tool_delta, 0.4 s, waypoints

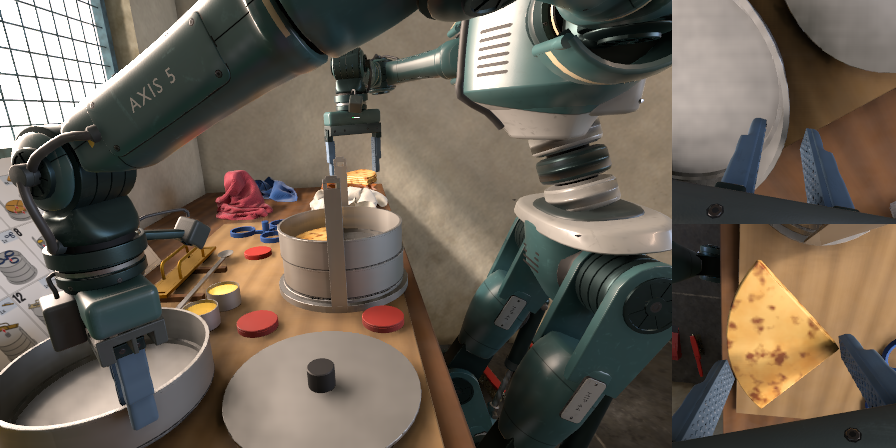R 33 122 842, 0 100 0, -96 0 -29, 87. L -194 235 291, 0 100 0, 66 0 -75, 30. Base. Camera 306, -2 28 96, 100 6 0

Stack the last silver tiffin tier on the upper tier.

R551505418503500477490 L499500529500500500470
